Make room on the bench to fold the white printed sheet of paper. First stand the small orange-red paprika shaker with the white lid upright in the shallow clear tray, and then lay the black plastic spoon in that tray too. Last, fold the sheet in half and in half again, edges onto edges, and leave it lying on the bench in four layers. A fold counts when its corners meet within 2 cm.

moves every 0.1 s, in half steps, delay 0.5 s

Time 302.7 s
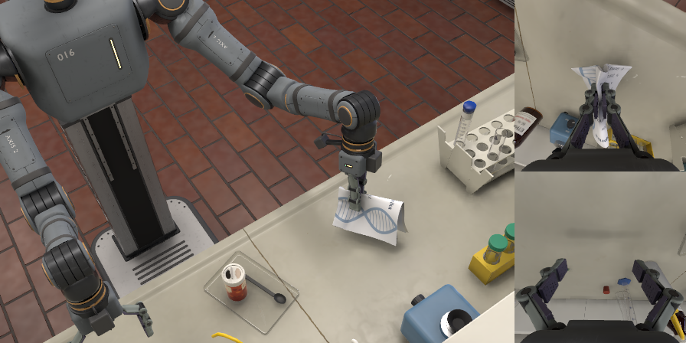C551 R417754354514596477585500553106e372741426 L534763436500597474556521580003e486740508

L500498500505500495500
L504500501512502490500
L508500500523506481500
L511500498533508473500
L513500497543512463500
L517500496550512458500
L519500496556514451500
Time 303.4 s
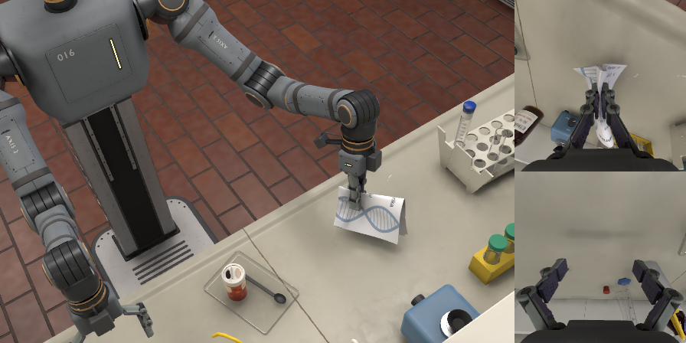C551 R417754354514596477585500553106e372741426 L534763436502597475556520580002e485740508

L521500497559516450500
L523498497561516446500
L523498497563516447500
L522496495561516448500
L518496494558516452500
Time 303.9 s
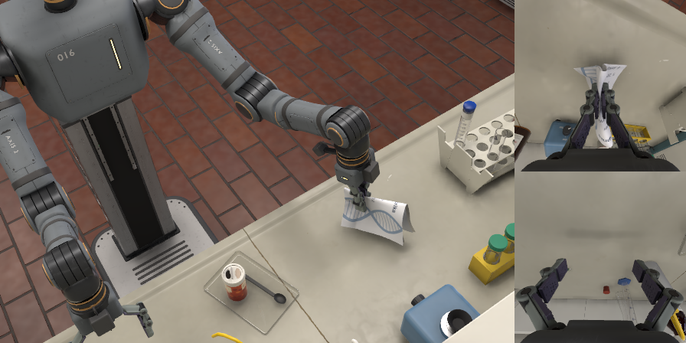C551 R417754354514596477585500553106e372741426 L537763435519598496562491578002e480739497

L512498490551516454500
L505502487546516461500
L488514481532512475500
L471526475519510490500
L454536469497506512500
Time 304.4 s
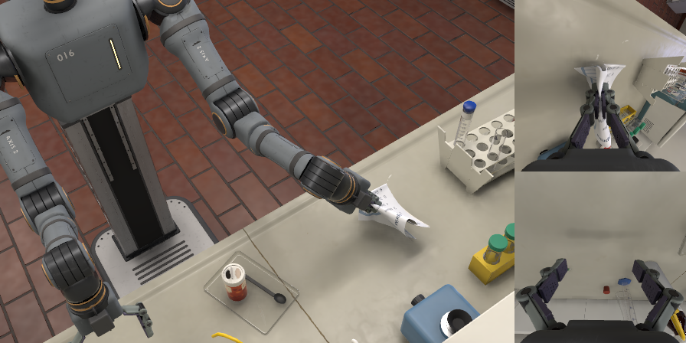C551 R417754354514596477585500553106e372741426 L542764434556575535555435552002e466736481

L445542469483504531500
L450542474471500547500
L461538481465500556500
L476528488462500561500
L485522493461500563500
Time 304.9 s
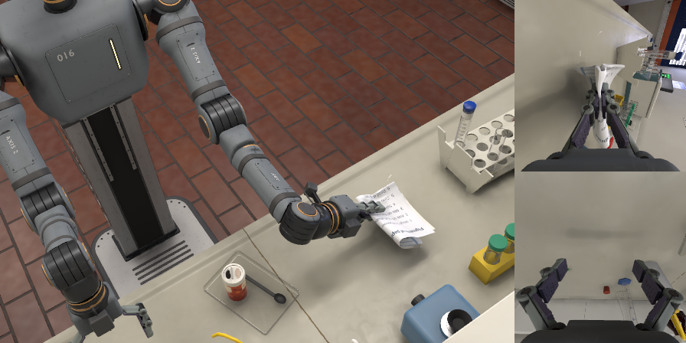C551 R417754354514596477585500553106e372741426 L542766431572552546543414529002e461734477

L493518496461500565500
L492514498461500565500
L490504498462500557500
L489490495469500546500
L487470495476498532500
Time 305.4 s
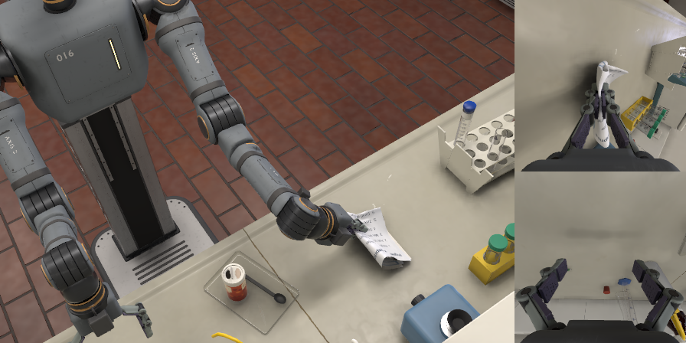C551 R417754353514596477585500553106e372741426 L533774425553578533566437541002e462734477

L485450495481494520500
L485436495482490514500
L487430495483486511500
L490440498485486511500
L492456498488488508500
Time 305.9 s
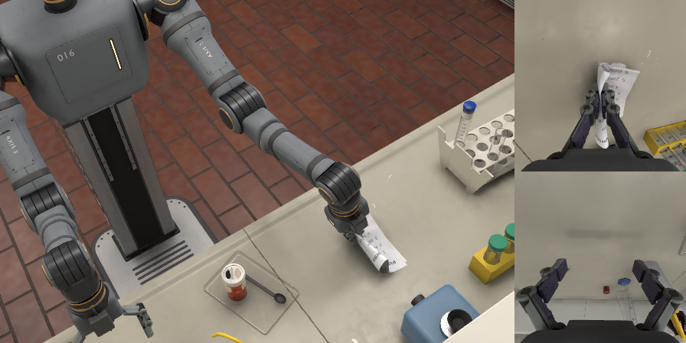C551 R417754354514596477585500553106e372741426 L531777423513599508584485552002e475731484

L496474501492492506500
L496486501495494503500
L498492502
hold
hold
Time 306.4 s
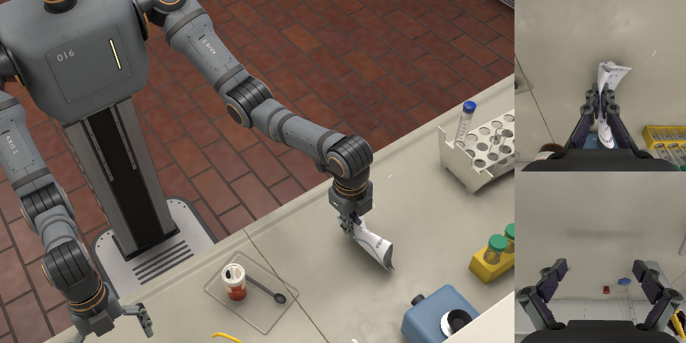C551 R417754354514596477585500553106e372741426 L529766422504600497581499559002e478731486

L498498502495496503500
L498498502488492506500
L499500504477484511500
L501500504467476517500
L501502506456466523500
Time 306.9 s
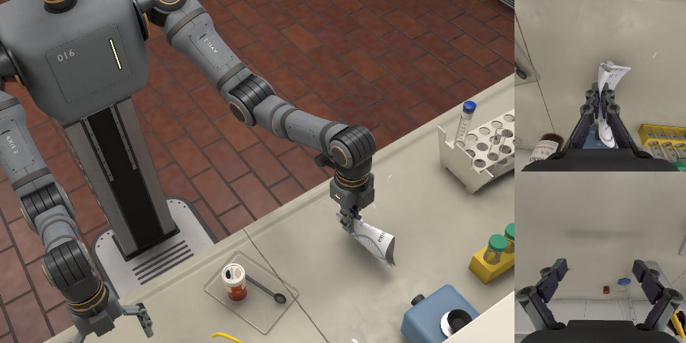C551 R417754354514596477585500553106e372741426 L528763422501600493578503562002e479730487

L503502507447460527500
L501502506442456530500
L501498506440456531500
L501496506439456533500
L501496506437456533500
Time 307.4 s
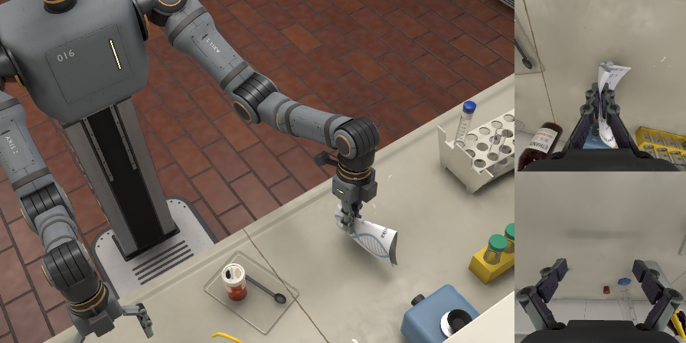C551 R417754353514596477585500553106e372741426 L529763422496598480571517569002e481733491

L503498507440456531500
L503498507442458530500
L503500513447460527500
L503506521452462524500
L502516537467468519500
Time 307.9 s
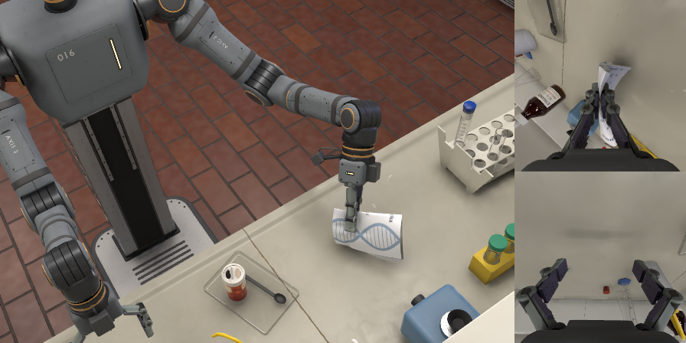C551 R417754354514596477585500553106e372741426 L529763423490577437536562569002e486744519

L500528553482478514500
L497542567502488509500
L496550571515494505500
L496550565520498502500
L497544551520500501500
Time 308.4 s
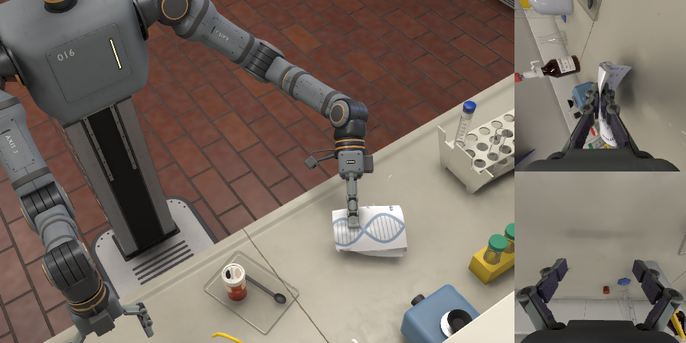C551 R417754354514596477585500553106e372741426 L530764425499549413507587549002e484747538

L496532534515500499500
L497522522510500500500
hold
L498504508504500501500
L497500503
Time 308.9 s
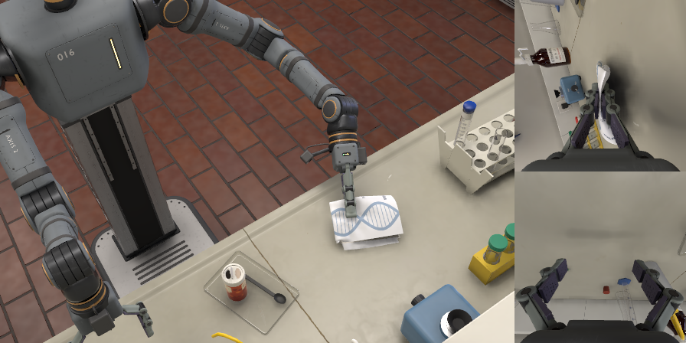C551 R417754354514596477585500553106e372741426 L530773438503552415498585552002e484743555

hold
hold
hold
hold
L498498502500500500511
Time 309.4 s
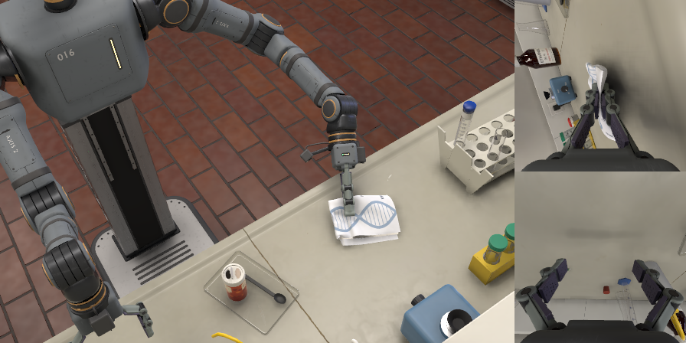C551 R417754354514596477585500553106e372741426 L530777442503557418498582557002e484741557

hold
hold
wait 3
L497492505508500500510
L495486511523500499500
L496484516537500500513
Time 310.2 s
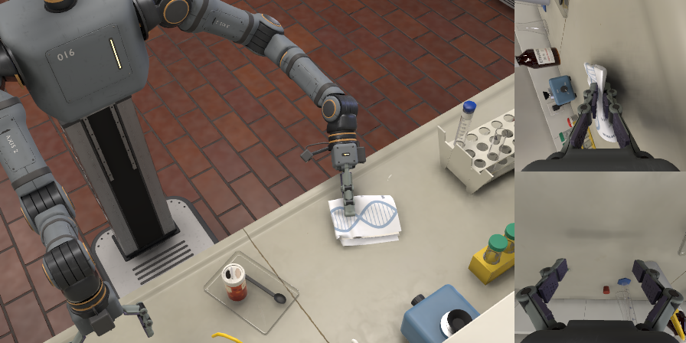C551 R417754354514596477585500553106e372741426 L530778442503557418498582557013e484741557

L497486514545500500500
L498490510547500500509
L498494508549500501500
L499498506549500503506
L499500506549500503500
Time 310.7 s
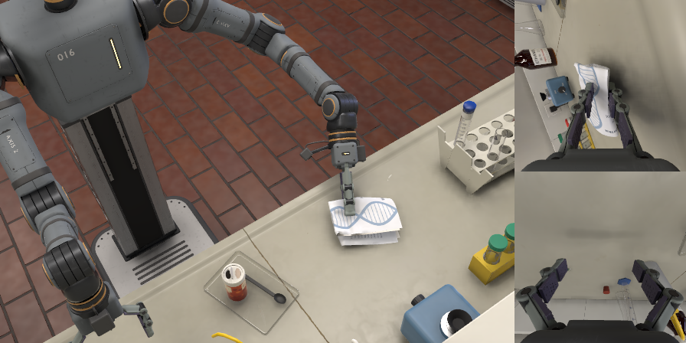C551 R417754354514596477585500553106e372741426 L530777443503563422498578563024e485741557

L497504503549500501505
L495506503549500501500
L496510501549500501503
L494514501549500501500
L494518499547500500503
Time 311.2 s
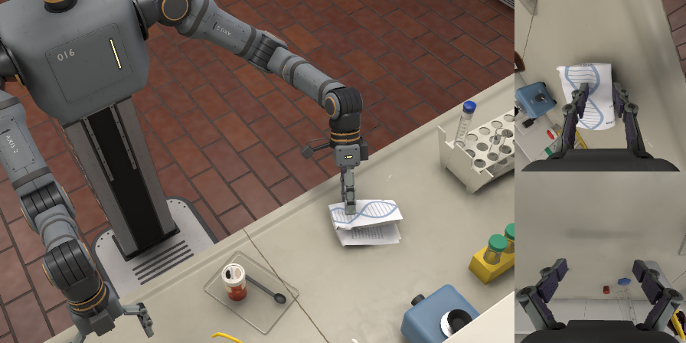C551 R417754354514596477585500553106e372741426 L530776445502585448497552585042e486744544

L494520499545500502500
L494518501536500502508
L495512505522502501500
L496506509511502498511
L497504514
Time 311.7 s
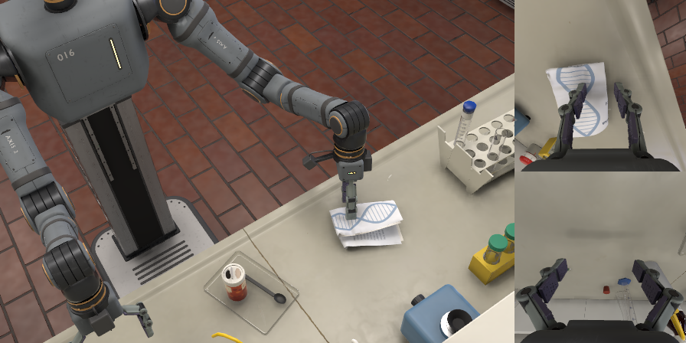C551 R417754354514596477585501553106e372741426 L531778445501598480496520598050e483747520

L497504512
L498502508
L499492506497500497500
L499478504492500490500
L501464506486500482500
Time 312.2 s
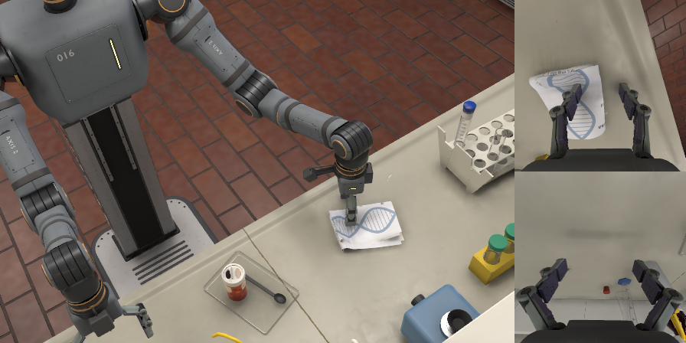C551 R417754354514596477585500553106e372741426 L530781446501600500497500600068e480745507

L499452512482500480500
L499450524481500477500
L498450534481500477500
L498460536486500480500
L497474532
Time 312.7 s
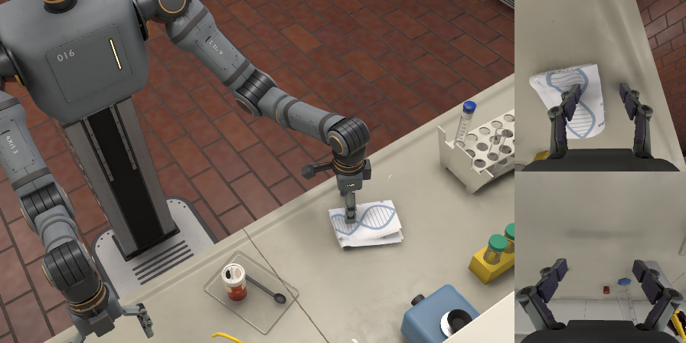C551 R417754353514596477585500553106e372741426 L530779447504600497497503600068e480746509

L498486528499506496500
L500490529502516498500
L502492527507528497500
L505492524509542496500
L506494518512554494500
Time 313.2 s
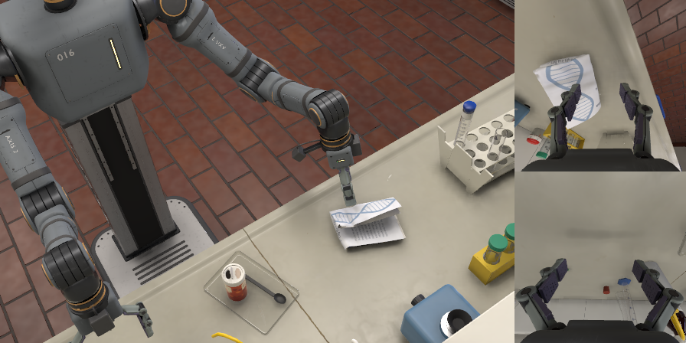C551 R417754354514596477585500553106e372741426 L530770452520597484498516599068e481749523

L508496510514562493500
L508498502514568493500
L509498498514570493500
L509498498516572493500
L508498500516574491500
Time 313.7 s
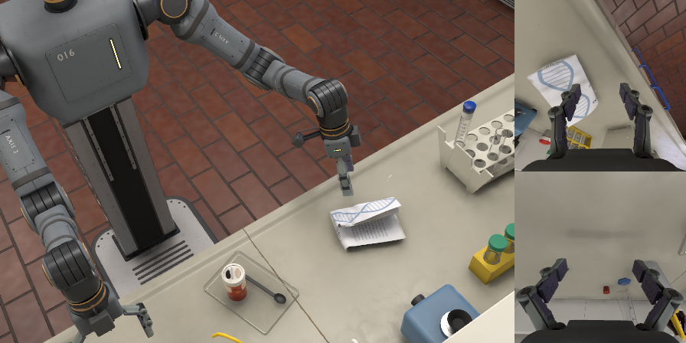C551 R417754354514596477585500553106e372741426 L531768457520597484516513598068e484747532

L510498500516574491500
L510498500514574491500
L511498498514572493500
L508498500514570493500
L508498500514568493500
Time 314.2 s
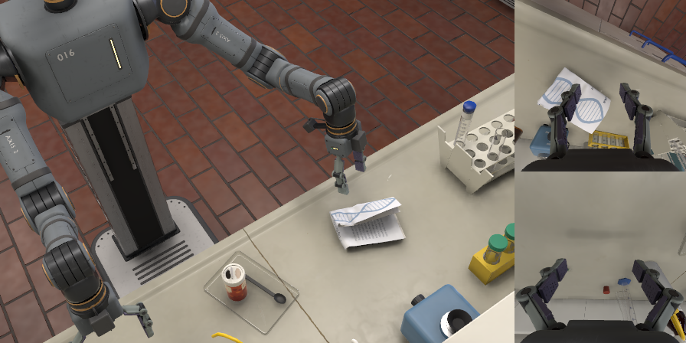C551 R417754354514596477585500553106e372741426 L533768458516598485562502579068e486746531

L506498499512564492500
L506498499510552494500
L504498499507538495500
L502496500505522497500
hold
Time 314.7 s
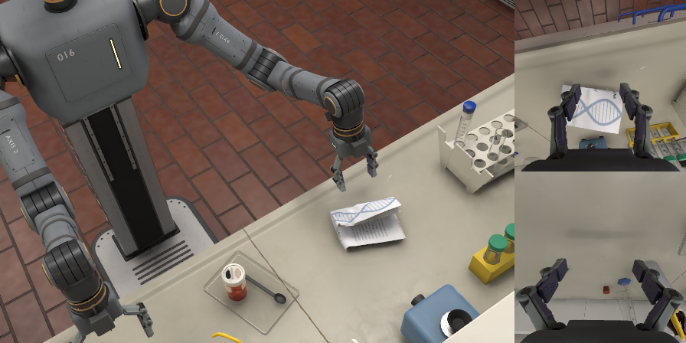C551 R417754354514596477585500553106e372741426 L536769457514598488594491531068e487745527

hold
hold
L495506485498494500528
L495516468498486502500
L494526456502482509500
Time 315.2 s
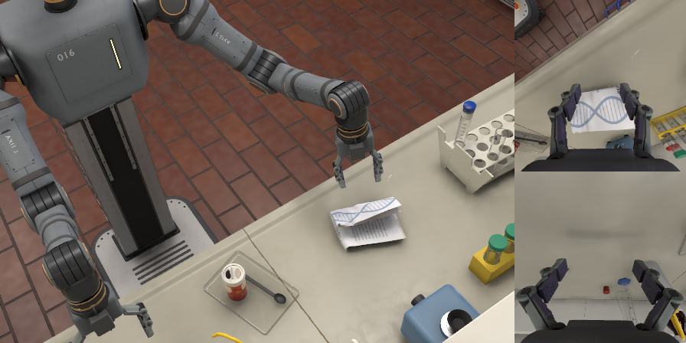C551 R417754354514596477585500553106e372741426 L537769457513599489599487505068e487744525

L492532453507482514500
L494534464514488520500
L495534476517494522500
L496530483
L498524483506500508500
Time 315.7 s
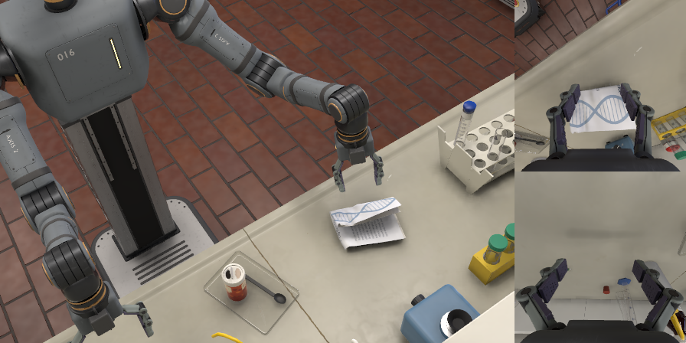C551 R417754354514596477585500553106e372741426 L537770454513599489599488509075e486745522

L498520481
L500518484
L499518487500500500500
L500520492
L499520496
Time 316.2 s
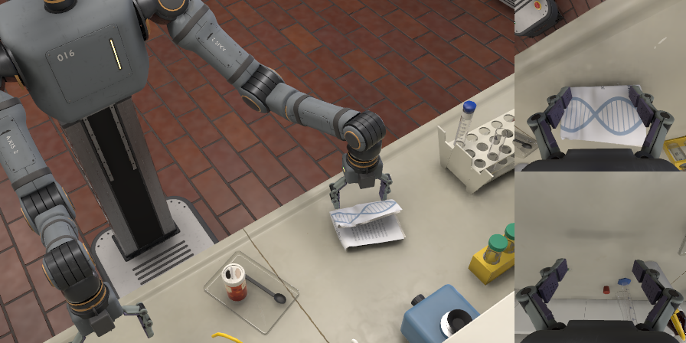C551 R417754354514596477585500553106e372741426 L537778447500600499599500515096e484742507

L498522498
L498518502
hold
L500502502
L500492502
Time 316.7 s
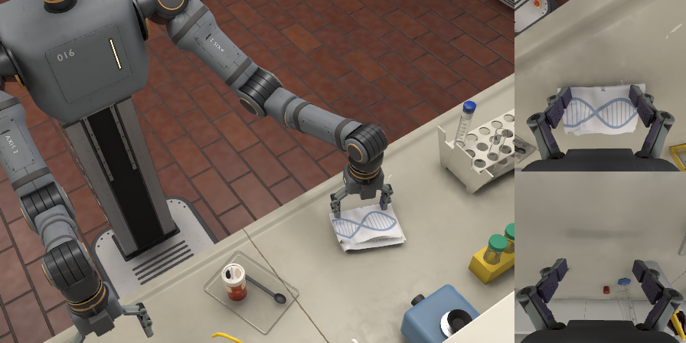C551 R417754354514596477585500553106e372741426 L537783444500600500599500515097e483740503

L499482504498500498496
L501472506497500495500
L499456512490500488500
L500444516486500482500
L498448518484500480500
